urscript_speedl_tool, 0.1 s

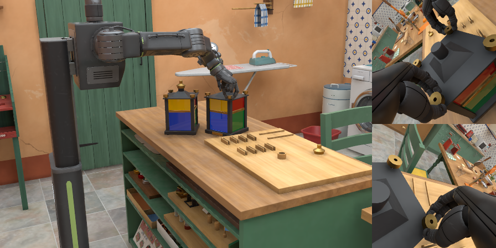R 181 379 1829, 0 100 0, 95 0 -30, 17, tips 11 25 104, 20 55 106, 4 53 105, -9 36 47, -18 35 43. L 169 379 2005, 0 100 0, -68 0 73, 17, tips 13 -24 104, 19 -53 105, 5 -55 104, -8 -35 48, -18 -34 43. Base. Camera 572, -1 26 96, 100 3 0

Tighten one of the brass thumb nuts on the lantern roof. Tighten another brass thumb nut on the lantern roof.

speedl(in_tool([0.000, 0.000, 0.000, 0.00, 0.00, 0.00]), a=5) # right
rq_move(199) # right
set_thumb([0.009, -0.012, 0.001]) # right
set_index([-0.010, 0.011, 0.001]) # right
set_middle([0.000, 0.010, -0.010]) # right
set_ring([0.000, 0.000, 0.000]) # right
set_little([0.000, 0.000, 0.000]) # right
speedl(in_tool([0.000, 0.000, 0.000, 0.00, 0.00, 0.00]), a=5) # left
rq_move(196) # left
set_thumb([-0.010, 0.014, 0.000]) # left
set_index([0.000, 0.000, 0.000]) # left
set_middle([0.000, -0.010, -0.010]) # left
set_ring([0.000, 0.000, 0.000]) # left
set_little([0.000, 0.000, 0.000]) # left
set_base([0.000, 0.000, 0.00])
